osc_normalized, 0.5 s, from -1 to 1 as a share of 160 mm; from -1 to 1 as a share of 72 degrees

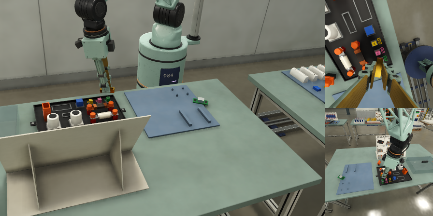R 503 -481 899, -1 17 -99, -88 46 9, 17. Base. Camera 1671 -789 1617, -74 37 -56, 38 92 10

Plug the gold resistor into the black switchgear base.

[0.189, -0.687, 0.008, -0.081, -0.021, 0.270, 1.00, 0.000, 0.000, 0.000]
